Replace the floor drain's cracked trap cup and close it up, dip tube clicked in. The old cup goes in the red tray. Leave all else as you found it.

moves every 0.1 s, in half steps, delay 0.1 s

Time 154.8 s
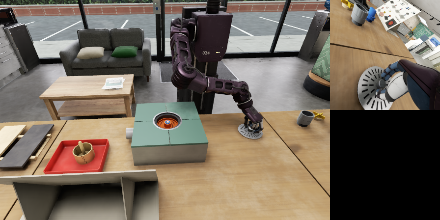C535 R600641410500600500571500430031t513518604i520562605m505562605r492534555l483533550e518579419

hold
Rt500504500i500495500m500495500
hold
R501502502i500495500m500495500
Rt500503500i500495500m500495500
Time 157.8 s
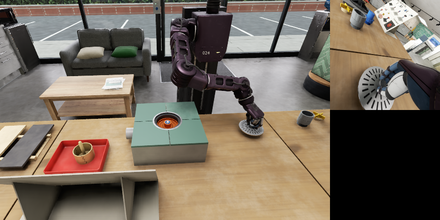C535 R600634410500600499571500430014t513524604i520551605m504551605r492536547l482535543e517576417

hold
hold
hold
R503482501e497478493
R500464500e500466489
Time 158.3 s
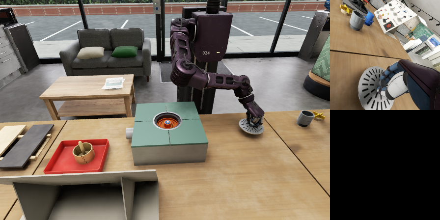C535 R599632410500600500571500430014t513524604i520551605m504551605r492536547l482535543e517574417

R501452502
R499454503
R499454503
R494454500
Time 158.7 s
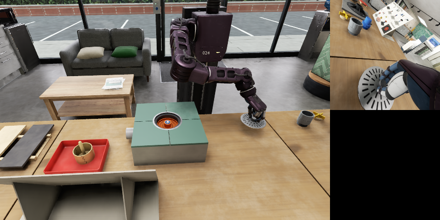C535 R599624410500600499571500430014t513524604i520551605m504551605r492536547l482535543e516569415

R475454497
R453458494500504500500
R440456493e440458499
R436460494500506500500
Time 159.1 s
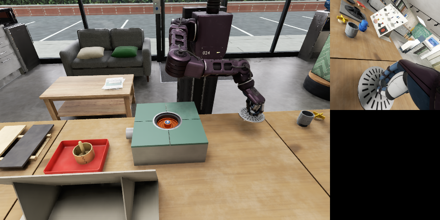C535 R591614408500600499570499429014t513524604i520551605m504551605r492536547l482535543e508562414

R440460493
R442464494501506502500
R434476495501506502500
R421490493500508500500
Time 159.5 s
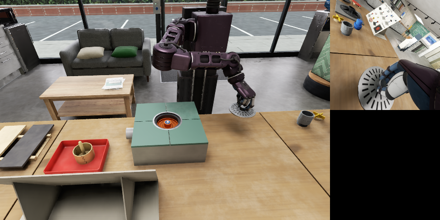C535 R578607407500600499567499426014t513524604i520551605m504551605r492536547l482535543e495556416

R407498492500508500500e408482534
R404498493500508500500
R404496493501508502500
R407498492501508502500
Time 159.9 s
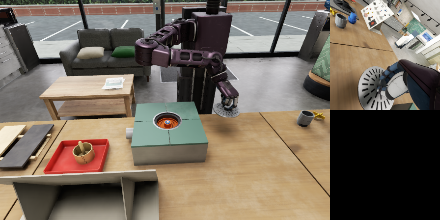C535 R559606405501600499563499422014t513524604i520551605m504551605r492536547l482535543e477554424

R407500490501510502500
R407498490500510500500
R407494490500508500500t501521493e426480570
R408492490500508500500
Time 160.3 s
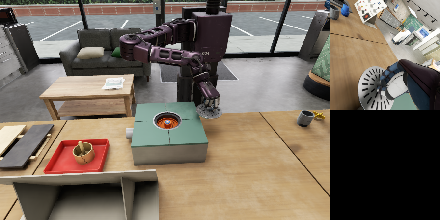C535 R540605402501600499558499419014t513524604i520551605m504551605r492536547l482535543e461552437

R408494490501508502500
R409496491501510502500
R409496491501510502500
R415496489500508500500
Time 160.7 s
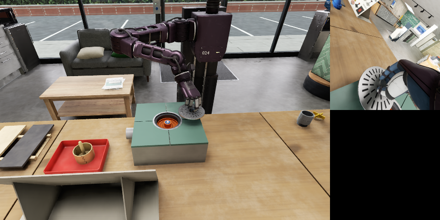C535 R521604400500600500553500415014t513524604i520551605m504551606r492536547l482535543e450551451

R435500492500506500500
R456504495
R467506497
R469508497501502502500
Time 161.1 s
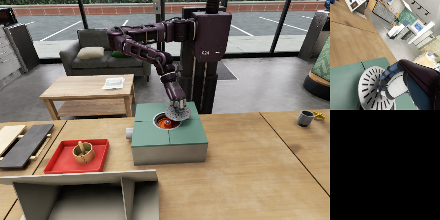C535 R511604399500600500551500414014t513524604i520551605m504551606r492536547l482535543e447550458

R467508497498504501500
R467510497498504501500
R470510499
R471508498500502500500
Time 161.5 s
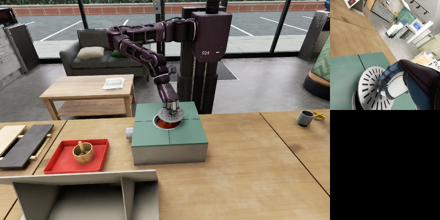C535 R503606398500600499549499413014t513524604i520551605m504551606r492536547l482535543e444551464

R482506498
R494502500
hold
hold
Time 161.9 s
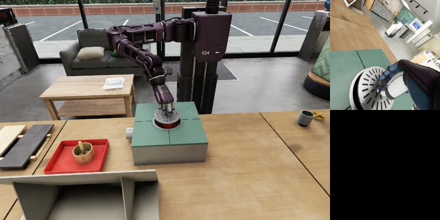C535 R501607397500600499548499412014t513524604i520551605m504551606r492536547l482535543e444551466

hold
R503506501
R503510501
R503514503
R505514502498498501500t500521492i498488496
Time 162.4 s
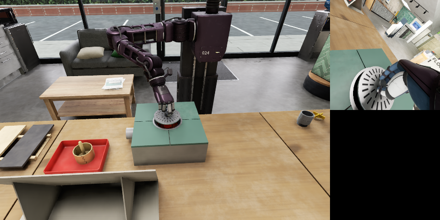C535 R501609397500600499548499412014t513524604i520551605m504551606r492536547l482535543e444551465

R505514502
R505514502498498501500
R503514503
R503514501500498500500
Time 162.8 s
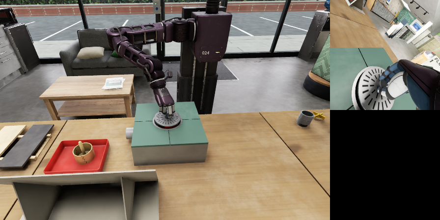C535 R501611398500600498550499413014t511524604i520551605m504551606r492536547l482535543e444552465

hold
R504504500
hold
hold
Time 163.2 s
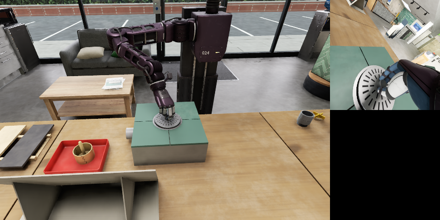C535 R501613398500600498550499413014t511524604i520550605m504551606r492536547l482535543e444552464

Rt503521492
hold
R501504502
R501506502
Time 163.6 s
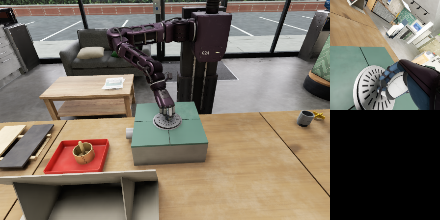C535 R501613398500600498550499414014t512525604i520551606m504551606r492536547l482535543e444552464

R501508502
R503506501
R503506501
R503506501
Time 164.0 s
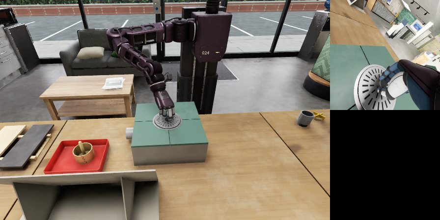C535 R501614398500600498550499413014t512525604i520551606m504551606r492536547l482535543e444553464

hold
R503504501
R503504501
R503506501
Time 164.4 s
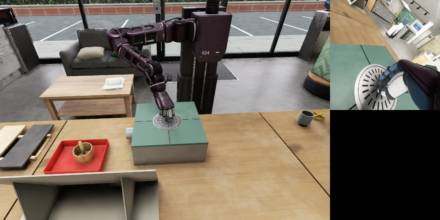C535 R501615398500600498550498413014t512524604i520551606m504551606r492536547l482535543e444553464

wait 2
Rt503516495i498491497m501492496
R503500501t501506499i499497499m500497499
R503484501t500499500i500501500m500501500
R503466501
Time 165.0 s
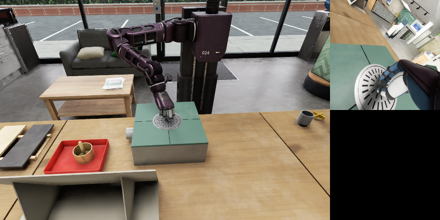C535 R501615398500600498550499413016t512523604i520551606m505552606r492536547l482535543e444553464

R503454501t500498500i500503500m500503500
R503454501t500498500i500504500m500504500r500499501l500500501
R497456503t500486500i500516500m500515500r500498503
R489458506500502500500t500495500i500506500m500506500r500499505l500498504
